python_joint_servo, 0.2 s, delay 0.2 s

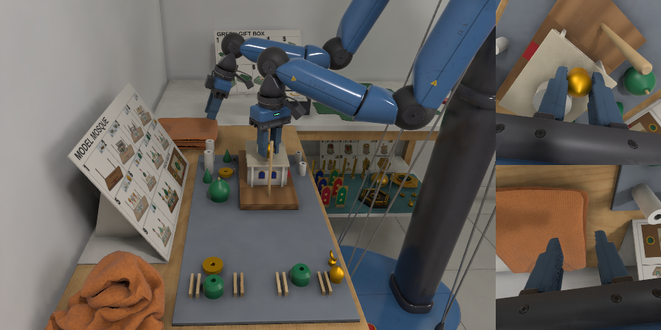R joints -1 19 82 3 -81 -9, 624 -196 128, 33 6 -94, -17 98 0, 40. L joints -20 9 100 0 -108 -40, 460 79 137, 0 0 -100, 87 50 0, 27. Torso joints 785. Base. Camera 556 904 574, -4 -86 -51, -100 4 2
right.servo_j([-0.014, 0.323, 1.429, 0.056, -1.409, -0.159])
right.gripper.move(0.040)
left.servo_j([-0.344, 0.149, 1.741, 0.001, -1.891, -0.702])
left.gripper.move(0.027)
torso.move(0.785)
base.move(0.000, 0.000, 0.000)

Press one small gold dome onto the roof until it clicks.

left.servo_j([-0.342, 0.148, 1.736, 0.002, -1.881, -0.704])
left.gripper.move(0.000)
